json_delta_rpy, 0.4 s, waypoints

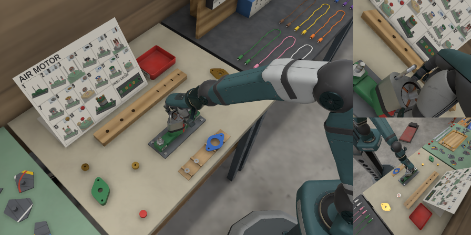R 493 -370 106, -1 -3 -100, 77 -64 1, 35, tips 12 12 124, 15 78 126, 6 45 63. Base. Camera 514 238 964, -2 -58 -82, -100 3 0

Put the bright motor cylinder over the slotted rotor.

{"arm": {"position": {"x": 0.9, "y": 1.9, "z": -1.5}, "rotation": {"roll": 0.2, "pitch": 0.2, "yaw": 0.1}, "grip": 0.50, "thumb": {"thumb_x": 1.3, "thumb_y": -11.1, "thumb_z": -0.1}, "index": {"index_x": 0.1, "index_y": 13.5, "index_z": 0.0}, "middle": {"middle_x": 0.0, "middle_y": -1.0, "middle_z": 5.0}}, "base": {"forward": 0.1, "left": 0.0, "turn_left": 0.1}}
